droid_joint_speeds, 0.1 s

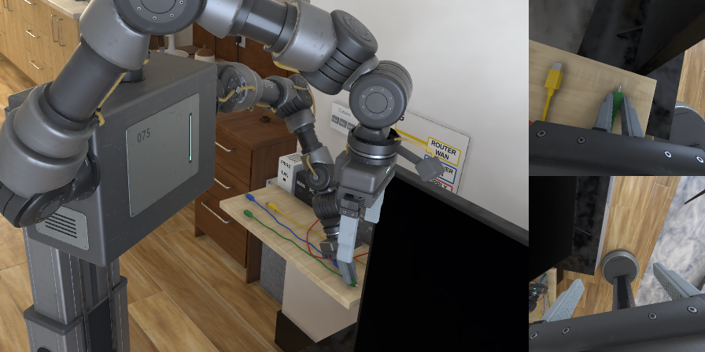R joints 148 -3 -144 92 -30 56 -172, 521 -76 1331, 0 0 -100, 0 -100 0, 110. L joints 7 75 -61 97 -9 -10 -113, 370 503 817, 46 -19 -86, -37 -93 1, 14. Torso joints 877. Base. Camera 700 -788 1781, -38 81 -46, 89 45 6

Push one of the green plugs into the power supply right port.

[0.00, 0.00, 0.00, 0.00, 0.00, 0.00, 0.00, 0.00, 0.01, 0.05, 0.05, 0.16, -0.02, -0.24, 0.27, 1.00, 0.000, 0.000, 0.000, 0.00]
